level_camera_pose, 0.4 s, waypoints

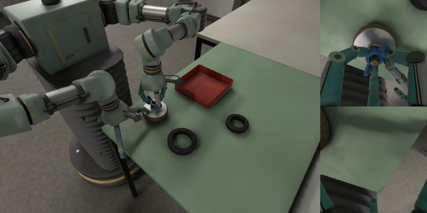R -152 569 414, 11 99 6, -81 13 -58, 142, tips 0 -109 127, 95 55 129, -95 55 129. L -36 511 500, 0 100 0, 27 0 -96, 27, tips 0 23 143, 18 -8 144, -19 -10 145. Camera 582, -2 73 68, 100 3 0
R462642353511599506419513442142t500500500i500500500m500500500 L491628375500600500527500404027t500500500i500500500m500500500

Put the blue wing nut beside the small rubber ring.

R461645353505600503419506442142t500512509 L491623375500600500527500404013t500491497i479505490m522511487
